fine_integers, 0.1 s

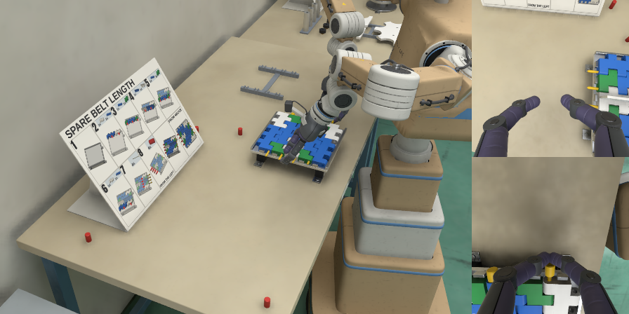R 253 -19 922, 0 2 -100, -95 30 0, 0, tips 0 -8 146, 0 4 147. L 387 290 1003, 49 -7 -87, -13 -99 0, 28, tips 0 22 146, 0 -22 146. Base. Camera 384 1375 1830, 10 -78 -61, -99 -12 0
25258,-1872,92155,-18542,25215,189,0,0,-760,14570,0,438,14651,38704,28966,100332,29952,-2019,7981,2753,0,2235,14615,0,-2177,14617,0,0,0

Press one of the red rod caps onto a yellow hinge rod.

25423,-1356,92136,-18528,25203,198,0,0,-79,14252,0,-602,14149,38711,28955,100331,29947,-2019,7983,2774,0,2271,14566,0,-2213,14626,1,-1,-2
